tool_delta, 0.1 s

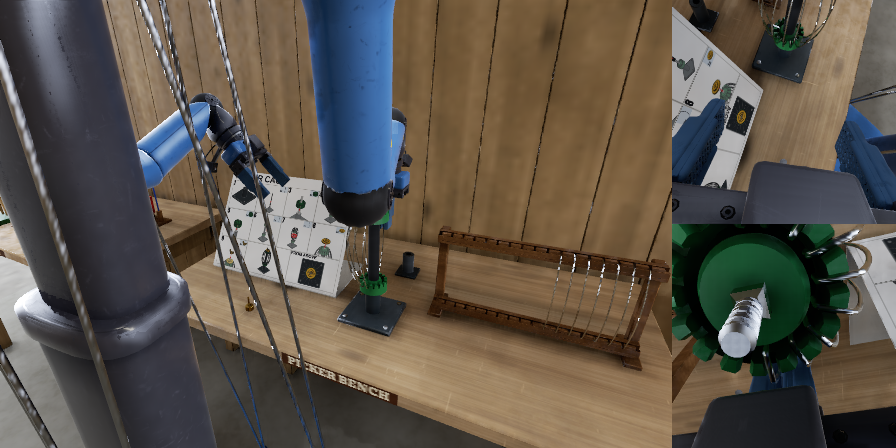R 105 343 795, -1 100 -1, -89 -1 46, 5. L -151 252 813, 64 74 -21, -32 0 -95, 94. Base. Camera 1309, -1 40 92, 100 3 0

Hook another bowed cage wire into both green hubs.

R500500504500500500495
